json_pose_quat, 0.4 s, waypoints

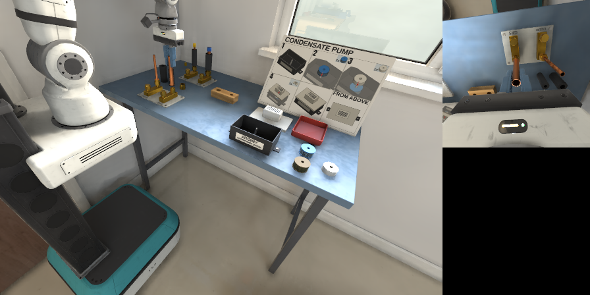R 414 -29 950, 0 -1 -100, 0 100 -1, 15. Camera -177 -624 1222, 67 36 -64, 54 -84 9
{"arm": {"position": [0.414, -0.029, 0.950], "rotation": [0.001, 0.000, 1.000, -0.003], "gripper": 0.015}}

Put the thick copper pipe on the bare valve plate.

{"arm": {"position": [0.414, -0.032, 0.947], "rotation": [-0.001, 0.007, 1.000, 0.002], "gripper": 0.013}}
